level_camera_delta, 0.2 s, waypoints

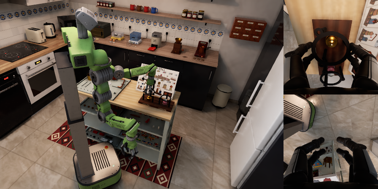R -28 1038 760, -6 100 -8, 78 0 -63, 31, tips 18 -24 147, 18 23 146, -18 24 147, -18 -24 146. L 137 983 1461, -1 100 0, 37 0 93, 94, tips 19 56 147, 18 -54 147, -18 -54 147, -18 55 146. Base. Camera 1109, 3 58 82, 100 -6 0

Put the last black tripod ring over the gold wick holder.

R499499500500500500499t500500500i500499500m500500500r500500500 L500508501500499499485t500488501i500520500m500521500r500476500 B500500500
